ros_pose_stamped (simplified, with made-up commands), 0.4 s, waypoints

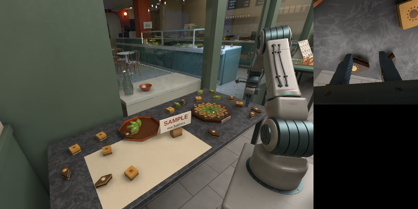R 232 -549 933, 0 1 -100, 0 -100 -1, 44. Base. Camera 134 538 1415, 57 -70 -44, -79 -61 -6
pose: {position: {x: 0.2320, y: -0.5490, z: 0.9329}, orientation: {x: -1.000, y: 0.001, z: -0.001, w: 0.003}}
gripper: {position: 0.0439}
base: {forward: 0.0000, left: 0.0000, turn_left: 0.000}

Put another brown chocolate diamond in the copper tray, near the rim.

pose: {position: {x: 0.1734, y: -0.5957, z: 0.9179}, orientation: {x: -1.000, y: -0.015, z: 0.001, w: 0.001}}
